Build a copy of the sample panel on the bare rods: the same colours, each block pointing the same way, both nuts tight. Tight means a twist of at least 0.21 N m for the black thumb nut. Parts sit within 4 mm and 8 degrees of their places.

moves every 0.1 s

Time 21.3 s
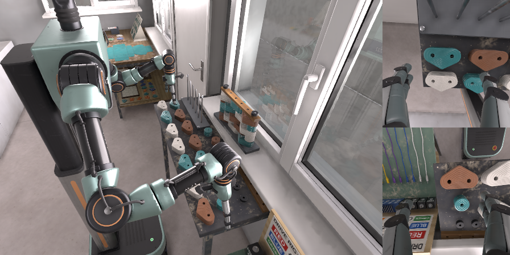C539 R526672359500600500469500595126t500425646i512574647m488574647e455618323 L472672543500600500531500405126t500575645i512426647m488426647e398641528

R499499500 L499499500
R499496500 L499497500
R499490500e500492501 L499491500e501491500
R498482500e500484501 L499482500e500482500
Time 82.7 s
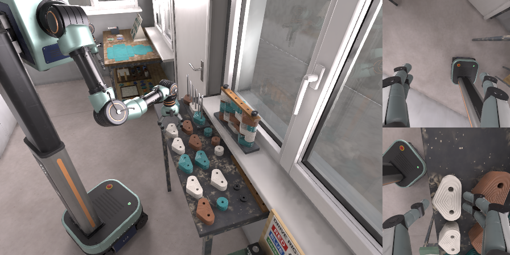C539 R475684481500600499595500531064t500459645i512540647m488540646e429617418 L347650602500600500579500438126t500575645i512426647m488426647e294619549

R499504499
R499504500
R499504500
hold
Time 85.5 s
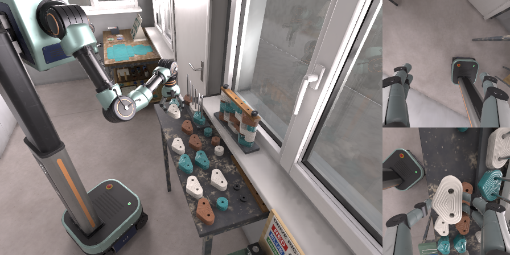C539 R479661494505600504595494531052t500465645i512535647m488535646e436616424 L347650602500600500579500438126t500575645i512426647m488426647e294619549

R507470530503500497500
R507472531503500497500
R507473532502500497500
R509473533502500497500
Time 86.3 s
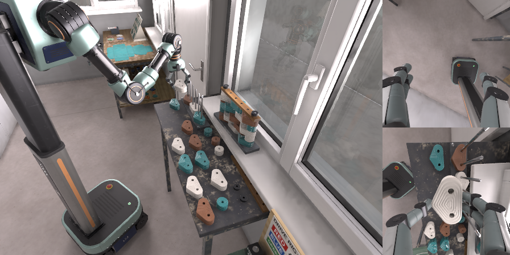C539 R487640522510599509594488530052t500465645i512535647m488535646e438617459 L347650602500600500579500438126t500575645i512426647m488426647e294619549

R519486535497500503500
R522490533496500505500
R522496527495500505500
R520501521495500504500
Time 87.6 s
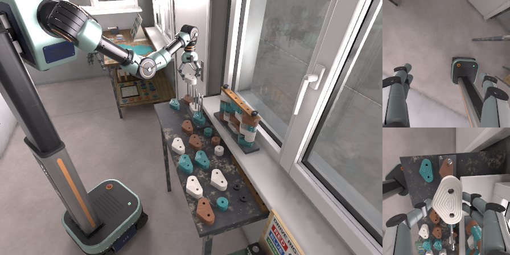C539 R500640540500600500595500531052t500466645i512535647m488535646e448601483 L347650602500600500579500438126t500575645i512426647m488426647e293619549

R501502498
R500504499
R499504499
R499504499
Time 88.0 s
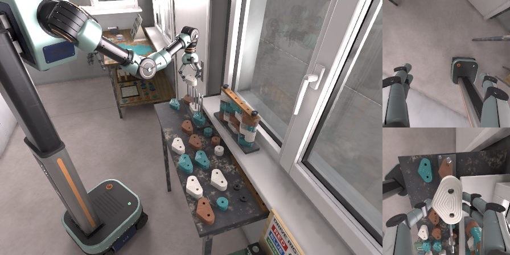C539 R500642540500600500595500531052t500466645i512535647m488535646e448601483 L347650602500600500579500438126t500575645i512426647m488426647e293619549

R499504498
R499504498
R499504498
R499504498
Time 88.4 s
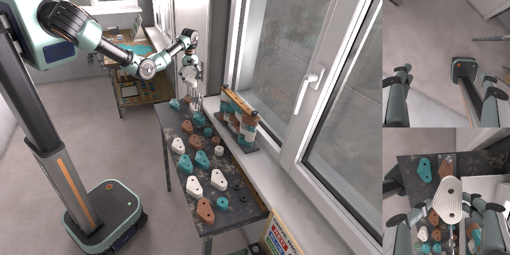C539 R500644540500600500595500531052t500466645i512535647m488535646e447602482 L347650602500600500579500438126t500575645i512426647m488426647e293619549

hold
hold
hold
R499502499
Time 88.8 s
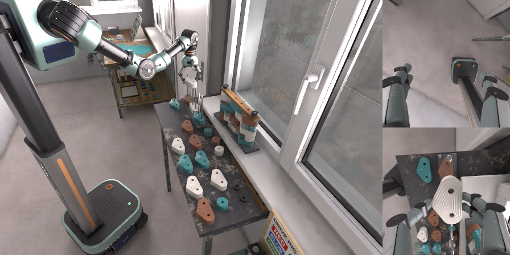C539 R500645540500600500595500531052t500466645i512535647m488535646e447602482 L347650602500600500579500438126t500575645i512426647m488426647e293619549

R499506499
R499511499
R499515499
R499518499
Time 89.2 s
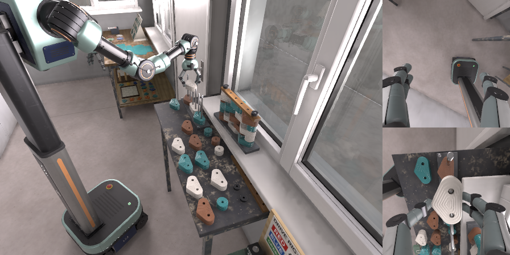C539 R500651540500600500595500531052t500466645i512535647m488535646e447603482 L347650602500600500579500438126t500575645i512426647m488426647e293619549

R500519499
R500520499
R500519499
R499518499
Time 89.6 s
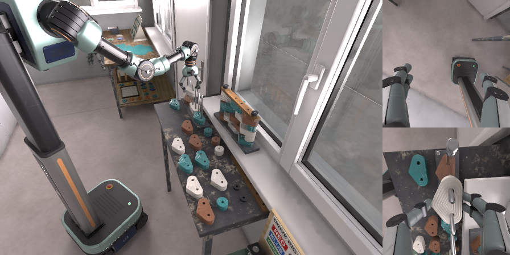C539 R500660540500600500595500531052t500466645i512535647m488535646e446603482 L347650602500600500579500438126t500575645i512426647m488426647e293619549

R499516500
R499513499
R499508499
R499504499
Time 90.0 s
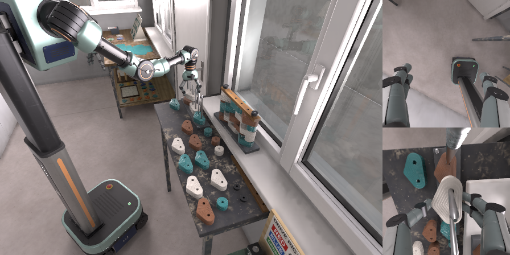C539 R500666540500600500595500531052t500466645i512535647m488535646e446603482 L347650602500600500579500438126t500575645i512426647m488426647e293619549

hold
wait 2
Rt500511498i500491499m500491499
Rt500499500i500499500m500499500
Rt500498500i500501500m500501500
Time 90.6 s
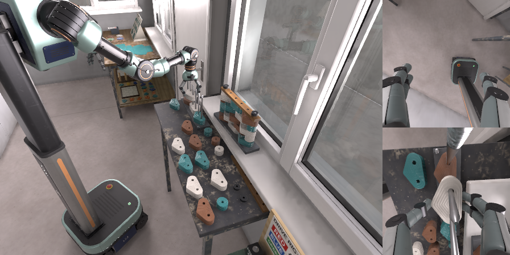C539 R500666540500600500595500531055t500463645i512535647m488535647e445603482 L347650602500600500579500438126t500575645i512426647m488426647e293619549

Rt500498500i500503500m500503500
Rt500498500i500504500m500504500
Rt500497500i500504500
Rt500497500
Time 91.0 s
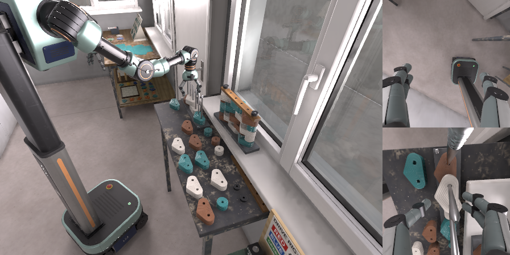C539 R500666540500600500595500531062t500460645i512539647m488539647e445603482 L347650602500600500579500438126t500575645i512426647m488426647e293619549

hold
Rm500501500
Rt500499500
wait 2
R500494498t500498500i500502500m500502500
R500487498
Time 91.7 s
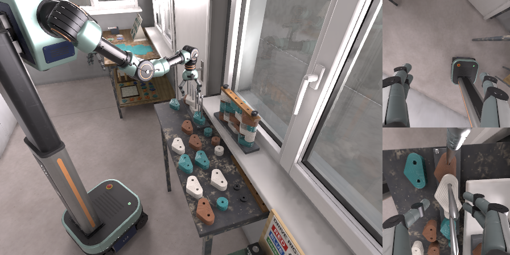C539 R500664540500600500595500531065t500458645i512541647m488540647e446603482 L347650602500600500579500438126t500575645i512426647m488426647e293619549

R500478498m500502500
R500472498
R500464497
R498459494500500499500
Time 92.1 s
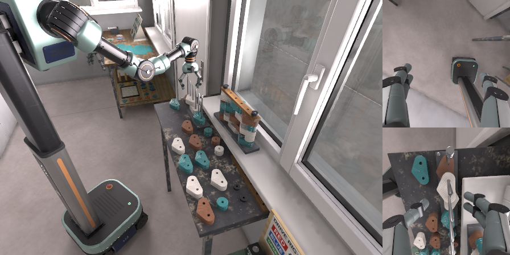C539 R501652539500600500595500531067t500457645i512542647m488542647e446603481 L347650602500600500579500438126t500575645i512426647m488426647e293619549

R493461485502501498500
R487470475503501497500
R483483464503501496500
R482495457503502496500
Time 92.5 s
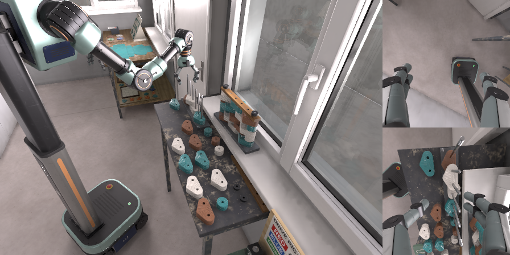C539 R495641528506600504595493529067t500457645i512542647m488542647e444609471 L347650602500600500579500438126t500575645i512426647m488426647e293619549

R485507455503502498500
R489515457502502499500
R494520459500502501500
R498523461499502502500
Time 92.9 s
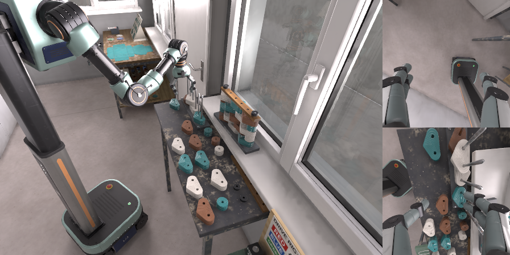C539 R492648511508600506596491526067t500457645i512542647m488542647e443616449 L347650602500600500579500438126t500575645i512426647m488426647e294619549

R502525465498502503500
R504528466498502503500
R505531469498502503500
R505533472498502503500
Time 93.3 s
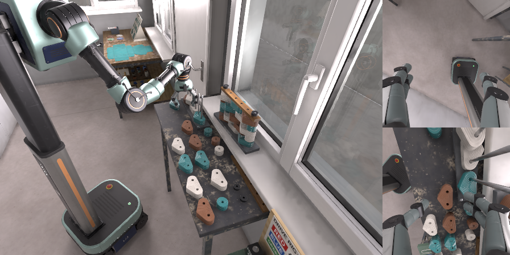C539 R494660497503600503597496524067t500457645i512542647m488542647e444614434 L347650602500600500579500438126t500575645i512426647m488426647e294619549

R504536477498502503500
R503538481498501502500
R502536486499501502500
R501530490499501501500
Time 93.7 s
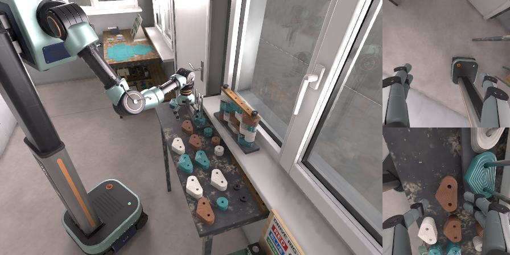C539 R495674491500600501598500522067t500457645i512542647m488542647e443614431 L347650602500600500579500438126t500575645i512426647m488426647e294619549

R500522494
R499515497
R499507499
hold
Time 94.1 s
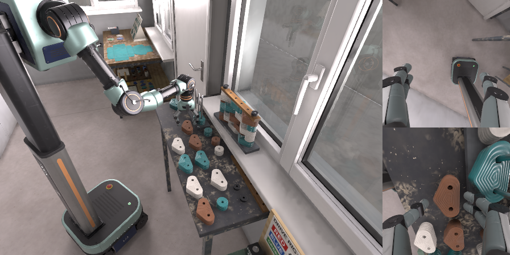C539 R496682489500600500598500521067t500457645i512542647m488542647e441615432 L347650602500600500579500438126t500575645i512426647m488426647e294619549

hold
Rt500501500
R499501499t500505500i500497500m500497500
R499503499t500502500i500498500m500498500
R499504499t500505500i500496500m500496500
R500504500t500499500i500499500m500499500
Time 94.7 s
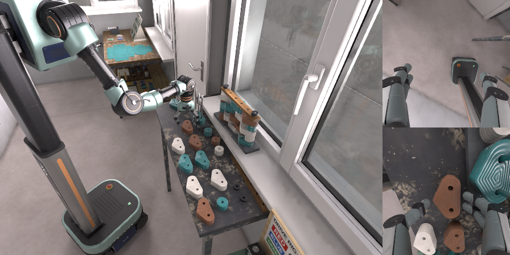C539 R495683489500600500598500521062t500461645i512539647m488540647e441616432 L347650602500600500579500438126t500575645i512426647m488426647e294619549

R500504500
R500504500
R500504499
R499504500
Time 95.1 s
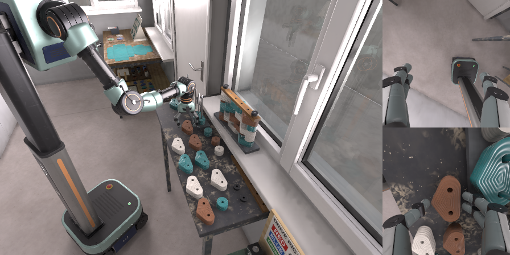C539 R496685489500600500598500521062t500460645i512539647m488539647e440616433 L347650602500600500579500438126t500575645i512426647m488426647e294619549

R499504500
R499503500
hold
hold
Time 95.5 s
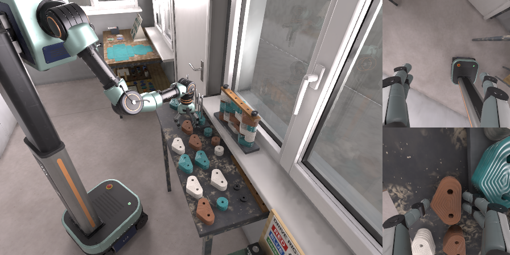C539 R496687490500600500598500521062t500460645i512539647m488539647e440616434 L347650602500600500579500438126t500575645i512426647m488426647e294619549

Rt500501500i500499500m500499500
Rt500505500i500495500m500495500
hold
R499499499t500505500i500495500m500495500
Rt500499500i500495500m500495500
Rt500505499i500496499m500496499
Rt500514497i500490498m500490498
